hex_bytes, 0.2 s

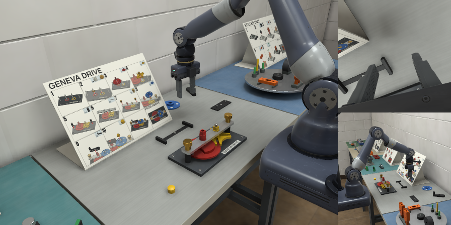R 49 437 1016, 0 100 0, 80 0 60, 54. Base. Camera 1406, -2 46 89, 100 4 0

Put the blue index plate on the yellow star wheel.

AB38A18428007FA751814800800800
